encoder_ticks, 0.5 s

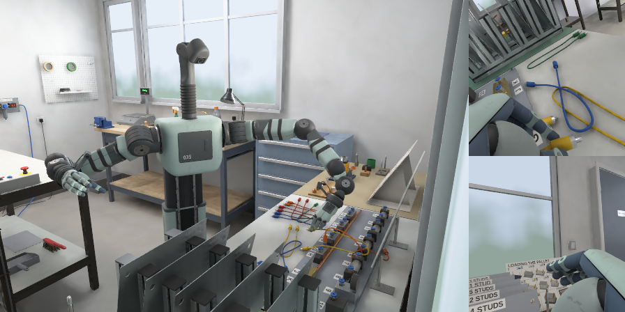R joints 144 123 60 120 35 -11 -52, 447 -390 322, 56 72 -41, 81 -37 45, 81, tips 13 -10 103, 18 89 104, 3 90 105, -11 90 102. L joints 105 53 31 70 11 -58 -93, 482 339 61, -31 -22 -92, -54 84 -2, 3, tips 11 -27 105, 13 -47 106, 6 -38 53, -8 -36 47. Torso joints 790. Base. Camera 1384 -378 632, -89 39 -25, 40 91 -1
3689,3450,2728,3413,2449,1919,1454,81,13,-10,103,18,89,104,3,90,105,-11,90,102,3246,2652,2401,2847,2167,1392,991,3,11,-27,105,13,-47,106,6,-38,53,-8,-36,47,790,0,0,2048

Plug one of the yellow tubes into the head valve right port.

3689,3449,2727,3412,2448,1919,1454,81,13,-10,103,18,89,104,3,90,105,-11,90,102,3548,2717,2285,3001,2222,1319,1080,0,15,-46,98,17,-29,98,6,-38,53,-8,-36,47,790,0,0,2048
